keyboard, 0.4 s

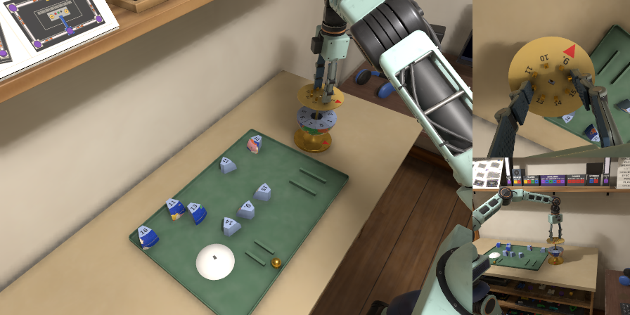R 246 581 852, 0 100 0, 17 0 -99, 65. Base. Camera 791, -2 72 70, 100 3 0

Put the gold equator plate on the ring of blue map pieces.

> f7 x15
